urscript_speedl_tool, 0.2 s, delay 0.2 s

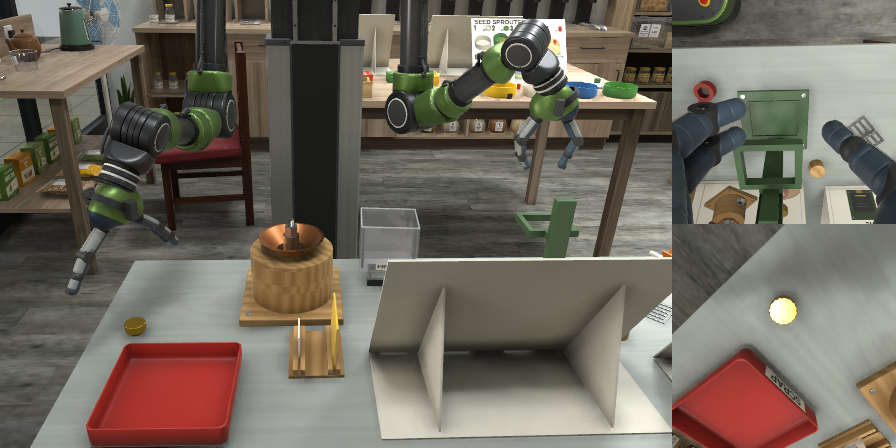R -348 487 842, 0 100 0, 53 0 85, 126, tips 0 -100 129, 12 102 129, -12 102 129. L 426 373 1101, 0 100 0, 100 0 -7, 55, tips 0 37 145, 12 -35 146, -12 -36 146. Base. Camera 1356, 1 43 90, 100 -1 0

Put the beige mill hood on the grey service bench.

speedl(in_tool([-0.048, 0.069, -0.080, 0.00, 0.00, 0.00]), a=5) # right
rq_move(0) # right
set_thumb([0.000, 0.010, 0.014]) # right
set_index([0.000, -0.010, 0.009]) # right
set_middle([0.000, -0.010, 0.009]) # right
speedl(in_tool([0.000, 0.000, 0.000, 0.00, 0.00, 0.00]), a=5) # left
rq_move(143) # left
set_thumb([0.000, 0.000, 0.000]) # left
set_index([0.000, 0.000, 0.000]) # left
set_middle([0.000, 0.000, 0.000]) # left
set_base([0.000, 0.000, 0.00])
